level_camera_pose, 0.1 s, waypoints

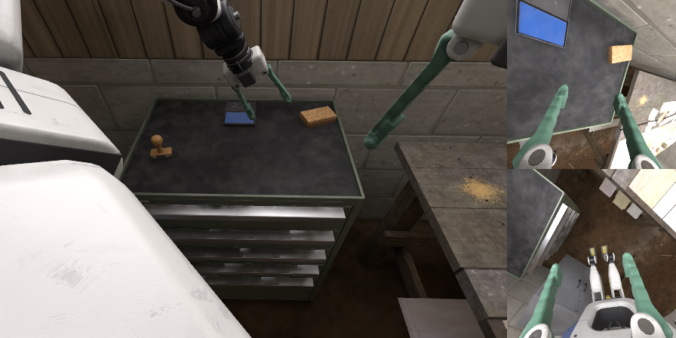R 184 192 175, 0 100 0, 69 0 -72, 124. L 41 431 631, 45 88 15, 89 -46 3, 95. Camera 585, 0 74 67, 100 0 0
R546548294500600500569500428124 L510608408545588515589454503095

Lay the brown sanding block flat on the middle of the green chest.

L518610414552584518584454470095
